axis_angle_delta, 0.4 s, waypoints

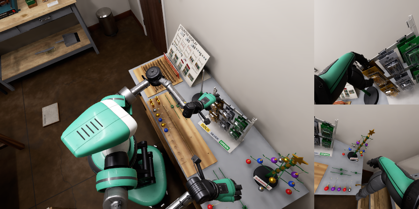R 506 -309 433, 0 0 -100, 100 0 0, 96, tips 15 -12 123, 21 106 124, 4 106 125, -13 107 122, -28 104 102. L 618 142 297, 39 21 -90, -76 -47 -44, 45, tips 15 -17 124, 24 -77 125, 6 -77 125, -10 -40 66, -22 -40 59. Base. Camera 354 -392 1301, -5 51 -86, 98 -12 -13

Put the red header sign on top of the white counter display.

right position: -0.1 0.0 0.0; rotation: 0.21 0.88 -0.43 0.1
left position: -0.2 0.3 -1.1; rotation: 0.71 -0.70 0.10 4.3; gripper: 4.5; thumb: 0.0 0.0 0.0; index: 0.0 0.0 0.0; middle: 0.0 0.0 0.0; ring: 0.0 0.0 -0.1; little: 0.1 0.1 0.1
